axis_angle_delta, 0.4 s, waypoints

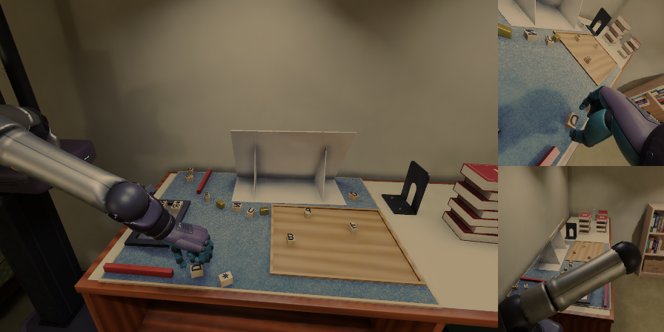R 645 -239 55, 0 0 -100, 94 35 0, 27, tips 15 18 125, 15 76 125, 6 43 74, -10 41 66, -21 39 60. Base. Camera 825 -684 544, -9 89 -44, 100 10 -1

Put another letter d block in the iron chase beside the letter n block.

position: 0.0 0.2 -2.2; rotation: -0.01 -0.04 -1.00 0.7; gripper: 2.7; thumb: 0.0 0.0 0.0; index: 0.0 0.0 0.0; middle: 0.0 0.0 0.0; ring: 0.0 0.0 0.0; little: 0.0 0.0 0.0
base: 0.0 0.0 0.0
